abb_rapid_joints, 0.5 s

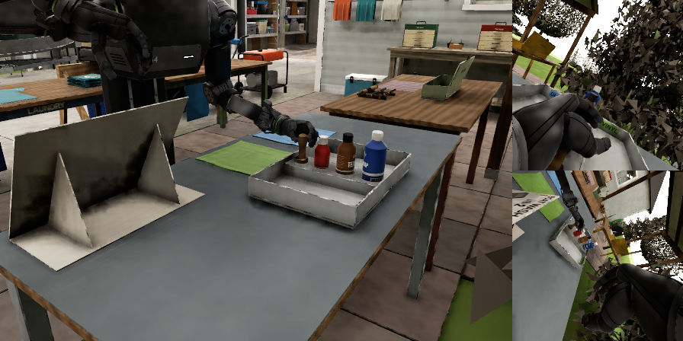R joints 65 92 -52 123 114 -54 -60, 437 -297 1170, 48 -2 -88, 19 98 8, 40, tips 12 13 104, 18 66 105, 3 66 105, -11 66 102, -23 68 92. L joints -33 19 2 119 135 -2 -44, 414 223 931, 68 -70 -23, -73 -66 -18, 24, tips 12 -21 104, 18 -58 105, 4 -58 105, -10 -58 102, -23 -60 91. Torso joints 793. Base. Camera 1071 -619 1260, -66 66 -37, 71 71 0
T_ROB_R: MoveAbsJ [65.4,92.3,-51.9,123.3,114.4,-53.8,-59.6], vmax, fine, tool0;
T_ROB_R: g_MoveTo 40.1;
T_ROB_R: Set_thumb [12.3,13.0,104.2];
T_ROB_R: Set_index [18.1,65.7,105.0];
T_ROB_R: Set_middle [3.4,65.7,105.3];
T_ROB_R: Set_ring [-10.8,66.1,102.4];
T_ROB_R: Set_little [-23.5,67.7,91.5];
T_ROB_L: MoveAbsJ [-33.2,19.5,2.4,118.7,135.5,-2.3,-44.4], vmax, fine, tool0;
T_ROB_L: g_MoveTo 24.4;
T_ROB_L: Set_thumb [12.4,-21.1,104.3];
T_ROB_L: Set_index [17.7,-58.2,104.9];
T_ROB_L: Set_middle [3.5,-58.1,105.1];
T_ROB_L: Set_ring [-10.3,-58.4,102.1];
T_ROB_L: Set_little [-22.7,-60.0,91.5];
Set_torso [793.4];
Set_base [0.0,0.0,0.0];

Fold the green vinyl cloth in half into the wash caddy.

T_ROB_R: MoveAbsJ [65.3,92.3,-52.0,123.3,114.4,-53.7,-59.7], vmax, fine, tool0;
T_ROB_R: g_MoveTo 40.3;
T_ROB_R: Set_thumb [12.5,12.7,104.2];
T_ROB_R: Set_index [18.1,65.9,105.0];
T_ROB_R: Set_middle [3.4,65.3,105.2];
T_ROB_R: Set_ring [-10.8,66.3,102.4];
T_ROB_R: Set_little [-23.4,67.9,91.5];
T_ROB_L: MoveAbsJ [-35.0,31.3,0.5,130.1,141.0,11.0,-41.6], vmax, fine, tool0;
T_ROB_L: g_MoveTo 34.7;
T_ROB_L: Set_thumb [12.3,-16.2,104.3];
T_ROB_L: Set_index [17.8,-62.7,104.9];
T_ROB_L: Set_middle [3.5,-62.7,105.1];
T_ROB_L: Set_ring [-10.3,-63.2,102.2];
T_ROB_L: Set_little [-22.7,-64.7,91.5];
